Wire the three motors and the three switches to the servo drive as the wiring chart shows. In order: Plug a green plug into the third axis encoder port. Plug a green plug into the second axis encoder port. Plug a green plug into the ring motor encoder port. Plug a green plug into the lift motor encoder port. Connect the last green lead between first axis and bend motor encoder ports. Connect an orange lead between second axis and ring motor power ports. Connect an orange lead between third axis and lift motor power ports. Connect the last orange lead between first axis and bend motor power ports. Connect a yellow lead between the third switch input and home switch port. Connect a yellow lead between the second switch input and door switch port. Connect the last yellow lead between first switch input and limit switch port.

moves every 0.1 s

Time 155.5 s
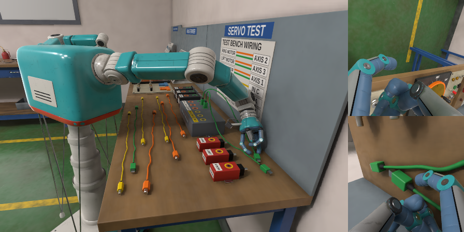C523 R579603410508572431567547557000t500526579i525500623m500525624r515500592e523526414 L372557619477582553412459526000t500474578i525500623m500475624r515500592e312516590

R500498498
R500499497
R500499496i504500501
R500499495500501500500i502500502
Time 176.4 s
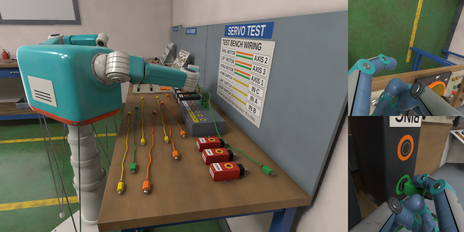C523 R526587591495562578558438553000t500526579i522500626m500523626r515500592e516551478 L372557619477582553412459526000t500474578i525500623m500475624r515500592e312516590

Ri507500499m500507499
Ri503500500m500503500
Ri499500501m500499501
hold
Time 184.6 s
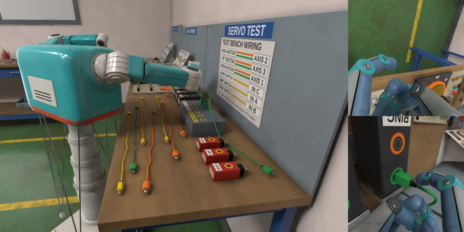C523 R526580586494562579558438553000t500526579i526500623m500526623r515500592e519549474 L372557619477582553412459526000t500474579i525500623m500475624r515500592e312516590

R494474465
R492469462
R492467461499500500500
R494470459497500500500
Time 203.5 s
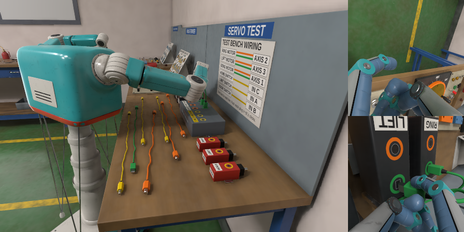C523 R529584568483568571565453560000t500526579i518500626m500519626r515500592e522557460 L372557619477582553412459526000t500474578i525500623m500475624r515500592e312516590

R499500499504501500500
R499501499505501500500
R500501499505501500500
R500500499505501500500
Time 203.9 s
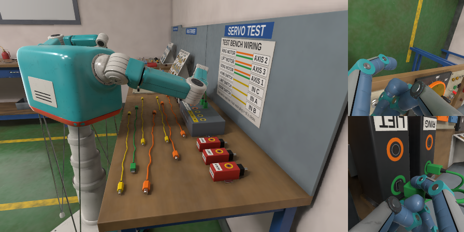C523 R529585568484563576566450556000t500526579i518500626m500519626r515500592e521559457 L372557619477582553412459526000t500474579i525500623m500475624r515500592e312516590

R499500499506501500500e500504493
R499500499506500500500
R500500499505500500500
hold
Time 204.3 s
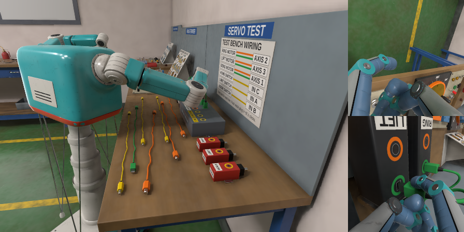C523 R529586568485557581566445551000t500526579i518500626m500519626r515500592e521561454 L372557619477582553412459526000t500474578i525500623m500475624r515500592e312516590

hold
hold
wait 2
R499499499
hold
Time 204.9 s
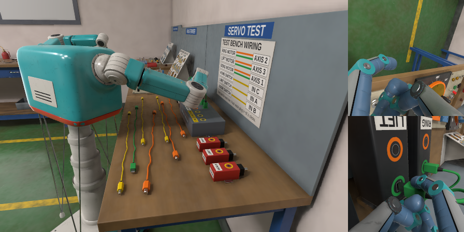C523 R529586568485557581566445551000t500526579i518500626m500519626r515500592e521562454 L372557619477582553412459526000t500474579i525500623m500475624r515500592e312516590

R499499500
R499499500
hold
R500500499
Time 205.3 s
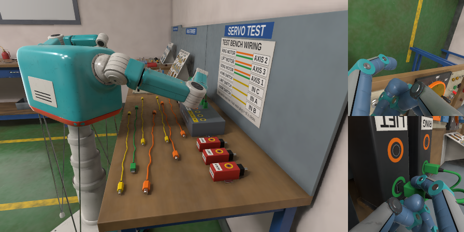C523 R529586568485557581566445551000t500526579i518500626m500519626r515500592e521562454 L372557619477582553412459526000t500474578i525500623m500475624r515500592e312516590

hold
R500499499
R499499499
hold
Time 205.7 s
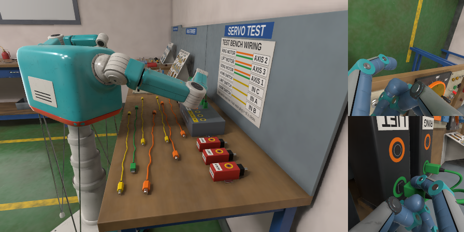C523 R529587568485557581566445551000t500526579i518500626m500519626r515500592e521562454 L372557619477582553412459526000t500474579i525500623m500475624r515500592e312516590

R499500499
hold
hold
R500500500
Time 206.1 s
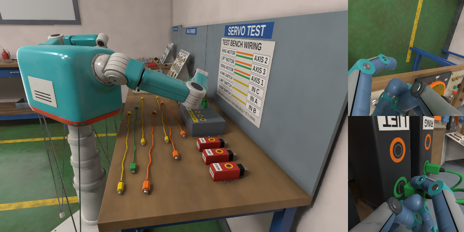C523 R529587568485556581566445551000t500526579i518500626m500519626r515500593e521562454 L372557619477582553412459526000t500474579i525500623m500475624r515500592e312516590

R500501500
hold
R499500499
R499501499
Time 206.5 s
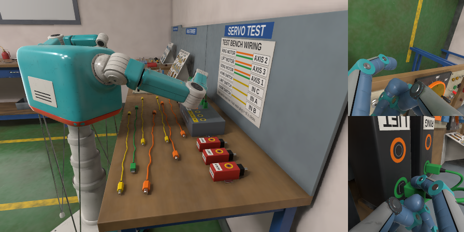C523 R529587568485556581566445551000t500526579i518500626m500519626r515500592e520563454 L372557619477582553412459526000t500474578i525500623m500475624r515500592e312516590

hold
R500502499
R500499499500500500500
hold
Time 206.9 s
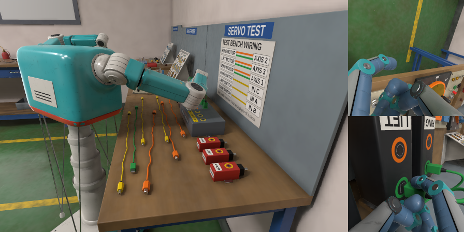C523 R529588568485556581566445551000t500526579i518500626m500519626r515500592e520563454 L372557619477582553412459526000t500474579i525500623m500475624r515500592e312516590

hold
hold
hold
hold
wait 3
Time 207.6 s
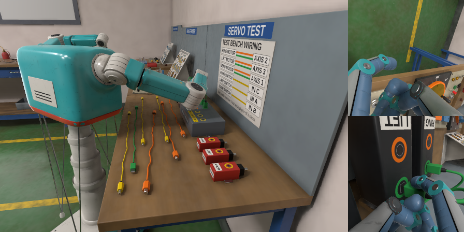C523 R529588568485556581566445551000t500526579i518500626m500519626r515500592e520563454 L372557619477582553412459526000t500474579i525500623m500475624r515500592e312516590

R499499500
R500500500
hold
R500500499
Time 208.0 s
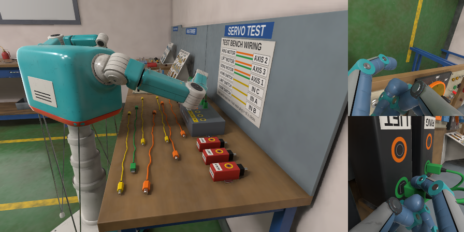C523 R529588568485556581566445550000t500526579i518500626m500519626r515500592e520563454 L372557619477582553412459526000t500474579i525500623m500475624r515500592e312516590

hold
R499501499
hold
R499501499
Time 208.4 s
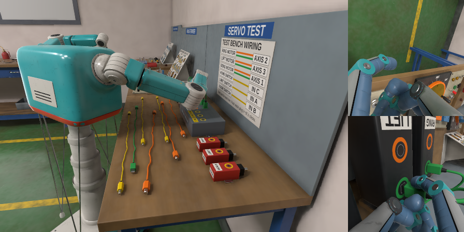C523 R529588568485556582566444550000t500526579i518500626m500519626r515500592e520563454 L372557619477582553412459526000t500474578i525500623m500475624r515500592e312516590

R500501499499500501500
hold
hold
Ri497500498m500495498
Ri507500499m500507500
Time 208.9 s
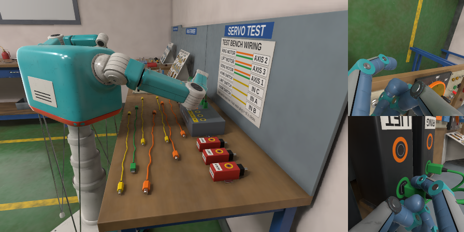C523 R529588568484556581567445551000t500526579i518500626m500520626r515500592e520563454 L372557619477582553412459526000t500474579i525500623m500475624r515500592e312516590

Rm500508500
Ri507500499m500509500
Ri506500500m500504500
Ri503500499m500500498
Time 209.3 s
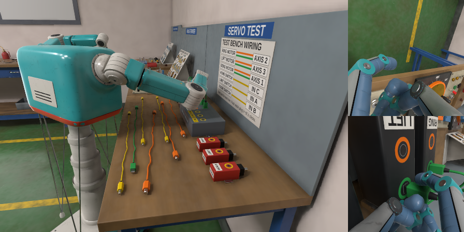C523 R529589568484557581567446551000t500526578i525500625m500528626r515500592e520563454 L372557619477582553412459526000t500474579i525500623m500475624r515500592e312516590

Ri501500499
Rm500499498
hold
Rm500500499
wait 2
R499496500i500500499
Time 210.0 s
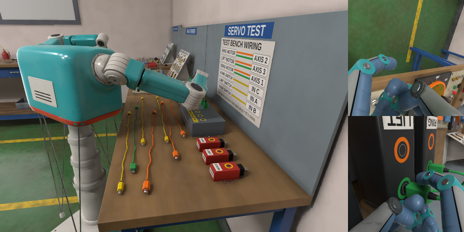C523 R529589568484557581567446551000t500526578i526500624m500526623r515500592e520563454 L372557619477582553412459526000t500474579i525500623m500475624r515500592e312516590

R500493500
R500489500
R500487500
R500486500
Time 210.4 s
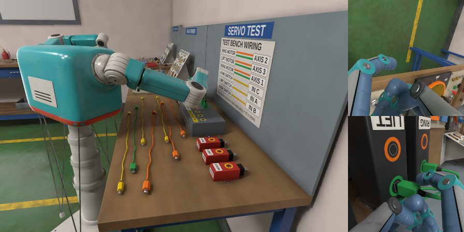C523 R529585568484557581567446551000t500526579i526500623m500526623r515500592e521562455 L372557619477582553412459526000t500474578i525500623m500475624r515500592e312516590

R500487501
R500490501
R500493501
hold
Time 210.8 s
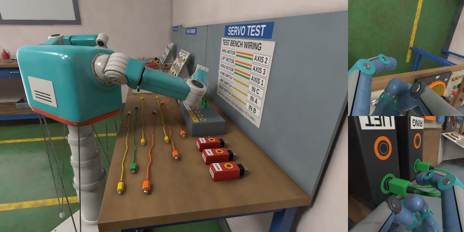C523 R529581569484557581567446551000t500526579i526500623m500526623r515500592e521560456 L372557619477582553412459526000t500474579i525500623m500475624r515500592e312516590

hold
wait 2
Ri493500501m500493500
Ri494500501m500494501
Ri494500501m500494501
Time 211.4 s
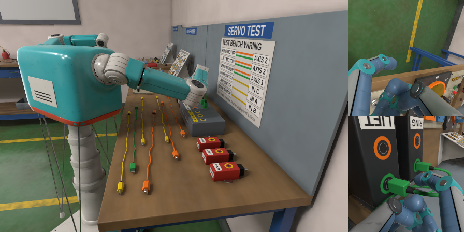C523 R529582569484557581567446551000t500526579i522500624m500522624r515500592e521560456 L372557619477582553412459526000t500474578i525500623m500475624r515500592e312516590

Ri492500500m500493500
Ri492500499m500491498
Ri491500498m500490498
Ri490500497m500490497
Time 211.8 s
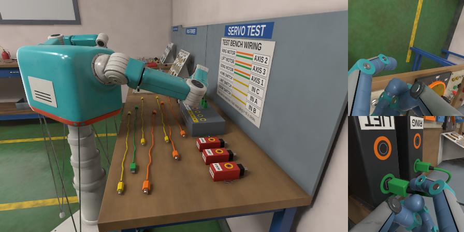C523 R529582569484557581567446551000t500526579i514500623m500514623r515500592e521560456 L372557619477582553412459526000t500474579i525500623m500475624r515500592e312516590

Ri490500497m500490497
Ri490500497m500490497
Ri490500496
Rm500490496
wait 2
R500500499
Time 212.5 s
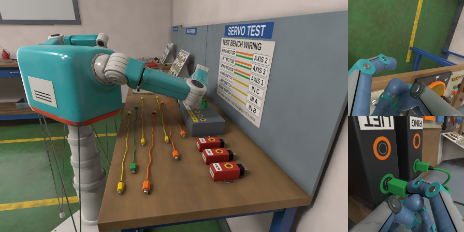C523 R529581569484556581567446551000t500525579i511500623m500513624r515500593e521560456 L372557619477582553412459526000t500474578i525500623m500475624r515500592e312516590

hold
R499501499
R499502499
hold
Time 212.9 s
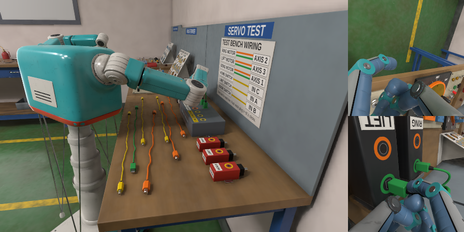C523 R529582569485556581567445551000t500525579i511500623m500513624r515500592e521560455 L372557619477582553412459526000t500474579i525500623m500475624r515500592e312516590

R499503499
hold
R500504500
R500504500
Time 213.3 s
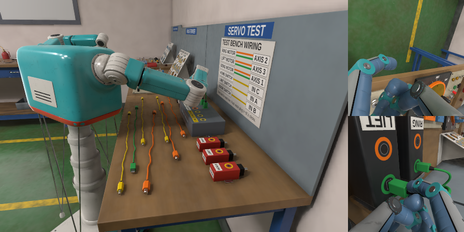C523 R529582569485556581567445550000t500525579i510500623m500513624r514500593e521561455 L372557619477582553412459526000t500474578i525500623m500475624r515500592e312516590

R500504500
R500504499
R500505499
R500506499
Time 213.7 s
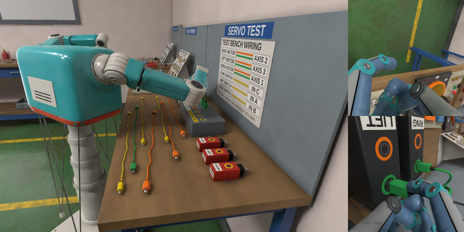C523 R529582569484556582567445550000t500525579i511500623m500513624r515500593e521561456 L372557618477582553412459526000t500474579i525500623m500475624r515500592e312516590

R500506499
R500507499
hold
R500507499
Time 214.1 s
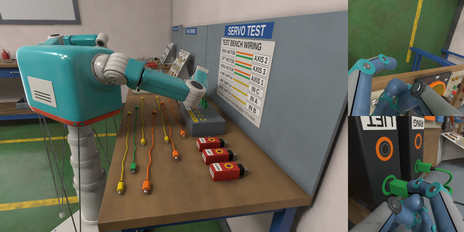C523 R529583569485555582567445550000t500525579i511500624m500513624r514500593e521561455 L372557618477582553412459526000t500474579i525500623m500475624r515500592e312516590

R500508499
hold
R500509499
hold
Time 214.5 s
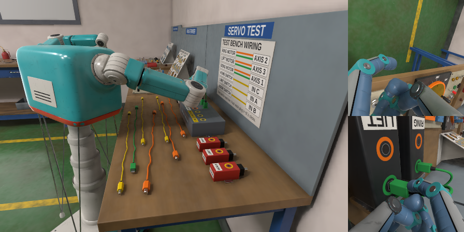C523 R529583569485555582567444550000t500525579i511500624m500514624r515500593e521561455 L372557618477582553412459526000t500474579i525500623m500475624r515500592e312516590

R500509499
R500510499
R501500500500500500500 L501499500
R500498500499500500500
R500498500
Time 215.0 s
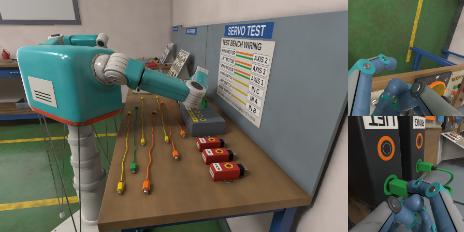C523 R529583569484555582567445550000t500525579i511500623m500513624r514500593e521562455 L372557619477582553412459526000t500474579i525500623m500475624r515500592e312516590

hold
hold
hold
R500498499499500500500i498500498m500496498r504500491
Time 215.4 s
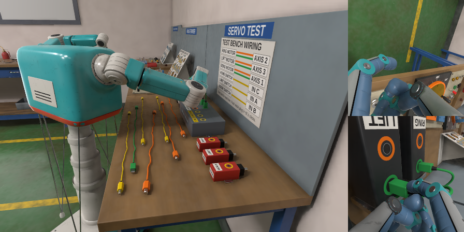C523 R529583569484556582567445550000t500525579i511500623m500513624r515500593e521561455 L372557619477582553412459526000t500474578i525500623m500475624r515500592e312516590

Ri506500500m500506500
Ri506500500
Ri506500500m500506500
Ri506500500m500507500
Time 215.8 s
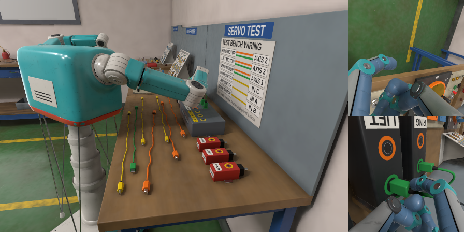C523 R530583569484557581567446551000t500526579i517500623m500519624r515500592e521561455 L372557619477582553412459526000t500474579i525500623m500475624r515500592e312516590

Ri507500500m500507500
R499498499i508500500m500506500
Ri507500500
hold
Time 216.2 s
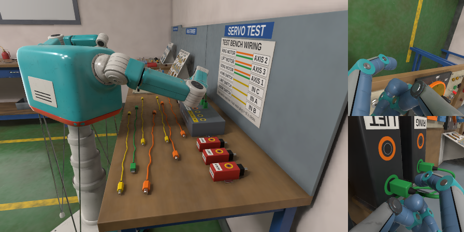C523 R529583569485556581567445551000t500526579i525500623m500525624r515500593e521561455 L372557619477582553412459526000t500474579i525500623m500475624r515500592e312516590

hold
hold
R500497498
R500496496
R500495492
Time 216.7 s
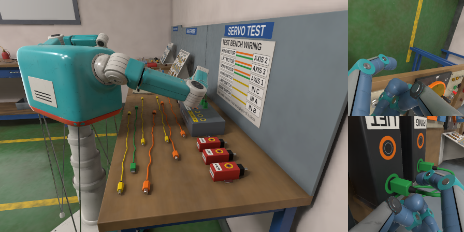C523 R530583568485556581567445551000t500526579i526500623m500526624r515500592e521561455 L372557619477582553412459526000t500474579i525500623m500475624r515500592e312516590

R499494488
R498493485501500500500
R497492484
R496491484
